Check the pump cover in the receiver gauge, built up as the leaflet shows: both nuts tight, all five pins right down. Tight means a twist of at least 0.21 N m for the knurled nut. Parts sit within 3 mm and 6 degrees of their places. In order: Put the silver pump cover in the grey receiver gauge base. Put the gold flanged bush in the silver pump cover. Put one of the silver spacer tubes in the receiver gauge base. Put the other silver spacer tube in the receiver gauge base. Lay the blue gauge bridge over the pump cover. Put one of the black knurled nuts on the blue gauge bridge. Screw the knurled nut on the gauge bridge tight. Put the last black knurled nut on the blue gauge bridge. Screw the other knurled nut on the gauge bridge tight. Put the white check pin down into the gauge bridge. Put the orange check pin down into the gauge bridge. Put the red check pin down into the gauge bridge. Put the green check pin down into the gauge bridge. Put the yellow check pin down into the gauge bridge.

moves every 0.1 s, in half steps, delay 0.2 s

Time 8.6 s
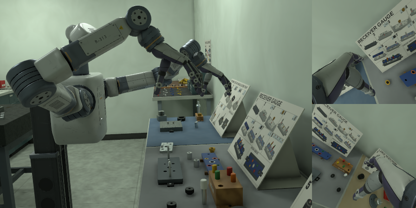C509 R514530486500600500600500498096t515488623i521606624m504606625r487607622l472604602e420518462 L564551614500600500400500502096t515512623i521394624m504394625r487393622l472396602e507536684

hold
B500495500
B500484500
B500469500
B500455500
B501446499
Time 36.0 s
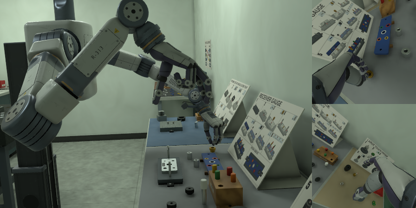C509 R514530446500600500600500498096t515488623i523606624m506606625r490540566l479539559e431536427 L559605614500600500437500578006t515463622i523443624m506441624r490459560l479460555e484519672

L435486430t500501502i500502501m500502501
L428500423t500496500i500504500m500504500
L436500432t500494499i500505500m500504500
L464500465t500495500m500504500
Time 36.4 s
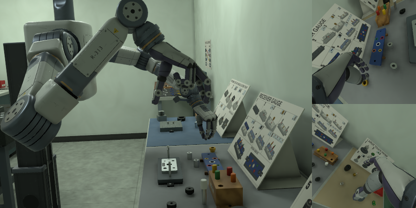C509 R513530445500600500600500498096t515488623i523606624m506606625r490540566l479539559e431536427 L549597602500600500437500578005t515464625i524445625m506443625r490460566l479461559e484512675

L490500491t500496500m500504500
Lt500496498i499503499m500502499r500500499l500500499
Lt501490496i498506498m500505498r500500497l500500497
L509500511t501493497i499503498m500501498r500500498l500500498
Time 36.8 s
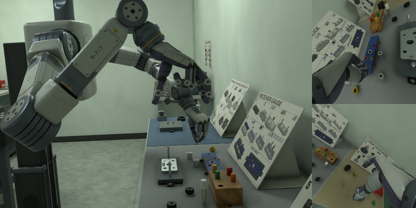C509 R513530445500600500600500498096t515488623i523606624m506606625r490540566l479539559e431536427 L540597593500600500437500578000t515459625i524449626m506448625r490460566l479461560e484513674

L523500527t500506501i500492501m500491501
L539500546t500520501i501479501m500483501r500500502l500500502
L551500560t500524501i500478500m500479501
L556508566t500518500i500484499m500484500
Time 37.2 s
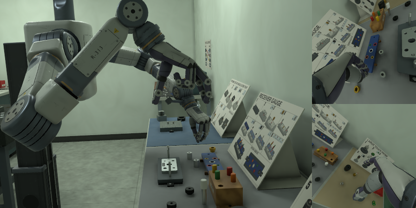C509 R513530445500600500600500498096t515488623i523606624m506606625r490540566l479539559e431536427 L542597596500600500437500578000t515458623i524448625m506447624r490460564l478461558e484512675

L554522565
L542534551
L525538528
L511532512
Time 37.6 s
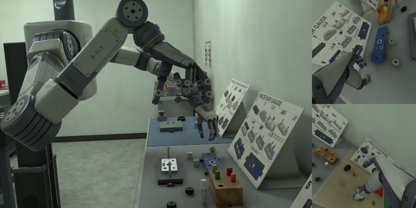C509 R514530445500600500600500498096t515488623i523606624m506606625r490540566l479539559e431536427 L554599610500600500437500578041t515481624i524425625m506425625r490460566l478461559e484513675

L503518503
L500506500
L500502500
hold
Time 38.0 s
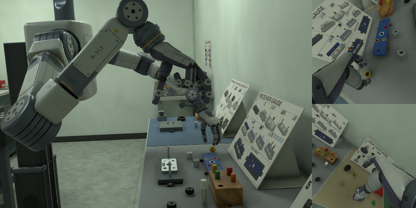C509 R514530445500600500600500498096t515488623i523606624m506606625r490540566l479539559e431536427 L557605614500600500437500578043t515482624i524425625m506424625r490460566l478461559e484518673

hold
L507506506
L512510510
L509516507
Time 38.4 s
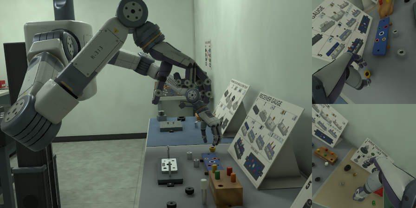C509 R514530445500600500600500498096t515488623i523606624m506606625r490540566l479539559e431536427 L557606614500600500437500578043t515482624i524425625m506424625r490460566l478461559e484518673

L501522502
L500524500
L500524500
L500520500
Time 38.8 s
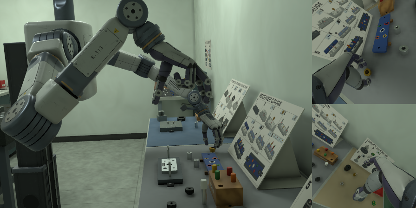C509 R514530445500600500600500498096t515488623i523606624m506606625r490540566l479539559e431536427 L559610615500600500437500578043t515482624i524425625m506424625r490460566l478461559e484521672

L500518500
L500514500
L500510500
Le505496497
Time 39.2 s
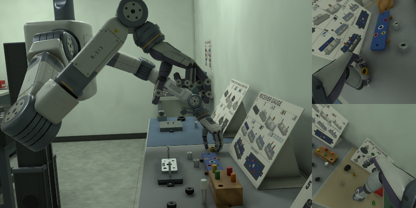C509 R514530445500600500600500498096t515488623i523606624m506606625r490540566l479539559e431536427 L559614615500600500437500578043t515482624i524425625m506424625r490460566l478461559e484524670

hold
hold
L500502500
hold
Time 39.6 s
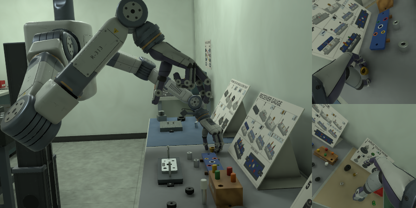C509 R513530445500600500600500498096t515488623i523606624m506606625r490540566l479539559e431536427 L559615615500600500437500578043t515482624i524425625m506424625r490460566l478461559e485524670

L500504500
L500508500
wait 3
L500494500t500494500i500504500m500504500
L501484498
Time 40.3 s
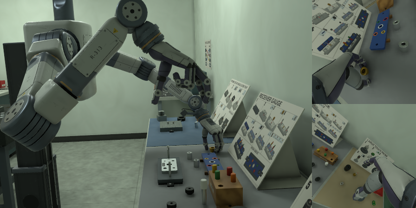C509 R513529445500600500600500498096t515488623i523606624m506606625r490540566l479539559e431536427 L559615615500600500437500578043t515483624i524425625m506424625r490460566l478461559e485524669

L502484499t500495500i500504500m500505500
Lt500496500i500504500m500504500
Lt500496500i500504500m500504500
Lt500496500i500504500m500505500
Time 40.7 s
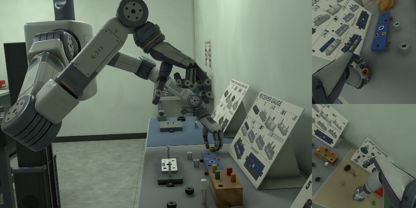C509 R514530446500600500600500498096t515488623i523606624m506606625r490540566l479539559e431536427 L559613615500600500437500578033t515477624i524429625m506428625r490460566l478461559e485522670

Lt500496500i500504500m500504500
Lt500496500i500504500m500505500
Lt500501500i500504500m500499500
Lt500498499i499500500m500501499
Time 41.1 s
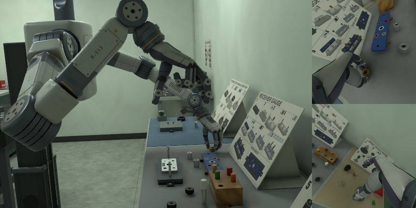C509 R514530445500600500600500498096t515488623i523606624m506606625r490540566l479539559e431536427 L559612615500600500437500578024t515473624i524434625m506434625r490460566l478461559e485522670

Lt500492498i499502500m500503499r500500499l501500499
Lt501488497i499503499m500505498r500500497l501500497
hold
L500494500i499505498m500505498r500500497l501500497
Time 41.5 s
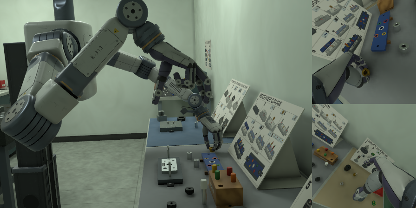C509 R513530445500600500600500498096t515488623i523606624m506606625r490540566l479539559e431536427 L559612615500600500437500578022t515472624i524435625m506434625r490460566l479461559e485522670

L500484500t500491498r500500497
L500466500r500500497l500500498
L499446498t500490498m500506499r500500497l500500498
L488426484r500500497l500500498
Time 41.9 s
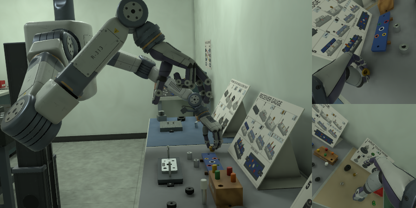C509 R514530445500600500600500498096t515488623i523606624m506606625r490540566l479539559e431536427 L559611615500600500437500578021t516471624i523435625m506435625r491460562l479461556e485522671

L471414469l500499498e495438524
L451430447t500489497m500506498r499499498l500499498
L435458430t500487496i500506498
L425482419t501486496m500507497r500499499l500499499
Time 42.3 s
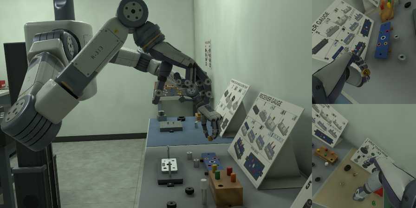C509 R514530446500600500600500498096t515488623i523606624m506606625r490540566l479539559e431536427 L556596611500600500437500578021t515471624i523436625m506435626r491460558l479460553e484512675

L426492417i499506499r500498499
L424498416m499507497l500499499
L424500416
L424500416
